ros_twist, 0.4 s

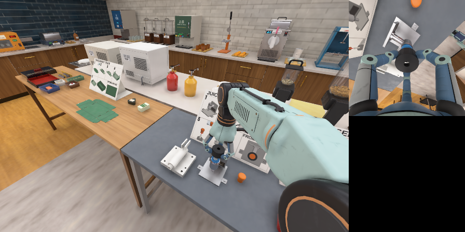R 437 409 169, 0 0 -100, -98 -22 0, 42, tips 0 -30 146, 26 15 146, -25 14 145. Base. Camera 39 270 622, 58 56 -59, 69 -72 0

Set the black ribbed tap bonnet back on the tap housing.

twist: {linear: {x: 0.000, y: 0.000, z: -0.012}, angular: {x: 0.00, y: 0.00, z: 0.00}}
gripper: {position: 0.027}
thumb: {thumb_x: 0.000, thumb_y: 0.002, thumb_z: -0.003}
index: {index_x: 0.000, index_y: -0.004, index_z: -0.001}
middle: {middle_x: 0.000, middle_y: 0.000, middle_z: 0.000}
cmd_vel: {linear: {x: 0.000, y: 0.000}, angular: {z: 0.000}}
